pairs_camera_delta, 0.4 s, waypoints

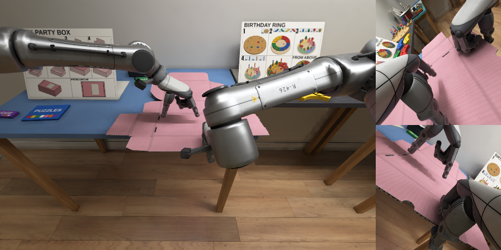R 64 74 519, 0 61 79, -1 -79 61, 3, tips 15 22 122, 21 36 82, 7 47 81, -11 43 71. L -27 -37 578, 0 75 66, -100 7 -7, 74, tips 9 10 133, 16 -112 134, 7 -47 81, -11 -43 72. Base. Head 0 41. Camera 1207, 0 -75 -66

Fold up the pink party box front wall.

R: position x=+4 y=+21 z=+23 rotation rx=+0.1 ry=+0.0 rz=+0.0 grip=-1 thumb thumb_x=+0 thumb_y=+0 thumb_z=+0 index index_x=+0 index_y=+0 index_z=+0 middle middle_x=+0 middle_y=+0 middle_z=+0 ring ring_x=+0 ring_y=+0 ring_z=+0 | L: position x=+0 y=+1 z=+1 rotation rx=-0.1 ry=+0.1 rz=-0.1 grip=-1 thumb thumb_x=+0 thumb_y=-1 thumb_z=+0 index index_x=+0 index_y=-1 index_z=+0 middle middle_x=+0 middle_y=+0 middle_z=+1 ring ring_x=+0 ring_y=+0 ring_z=+0 | base forward=+0 left=+0 turn_left=+0.0
